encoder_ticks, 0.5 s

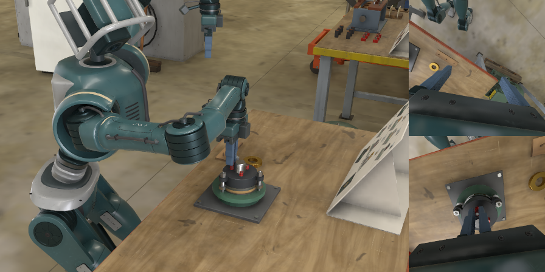R joints 103 36 -91 110 -78 93 -83, 406 -113 118, 0 -1 -100, 38 92 -1, 10. L joints -1 126 29 109 133 -99 33, 325 328 295, 0 0 -100, 0 100 0, 110. Torso joints 326. Base. Camera 371 -1418 822, -3 90 -44, 100 4 2
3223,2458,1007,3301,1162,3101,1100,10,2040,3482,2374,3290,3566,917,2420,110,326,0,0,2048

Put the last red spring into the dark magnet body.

3214,2459,982,3307,1145,3074,1100,0,2039,3482,2374,3289,3566,918,2419,110,325,0,0,2048
